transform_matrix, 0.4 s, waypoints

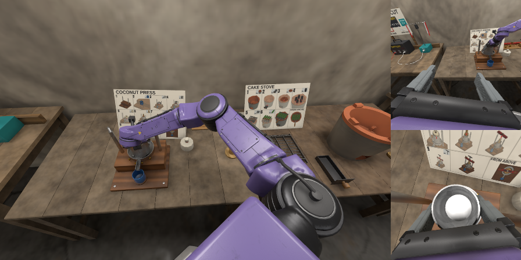R 676 -122 153, 53 -14 -84, -25 -97 0, 93. L 346 429 397, 85 -42 -32, -51 -81 -29, 94. Base. Head -38 47. Camera 113 -49 777, 53 -42 -74, -62 -79 0
right matrix: 0.809 -0.249 0.532 0.676 -0.208 -0.969 -0.136 -0.122 0.550 -0.001 -0.835 0.153; gripper: 0.093
left matrix: 0.132 -0.513 0.848 0.346 -0.411 -0.807 -0.425 0.429 0.902 -0.293 -0.317 0.397; gripper: 0.094
base: 0.000 0.000 0.000
head: -0.665 0.827

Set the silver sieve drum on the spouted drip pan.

right matrix: 0.809 -0.249 0.532 0.675 -0.208 -0.969 -0.136 -0.122 0.549 -0.001 -0.836 0.162; gripper: 0.094
left matrix: 0.132 -0.513 0.848 0.346 -0.411 -0.807 -0.424 0.428 0.902 -0.293 -0.317 0.397
head: -0.663 0.827
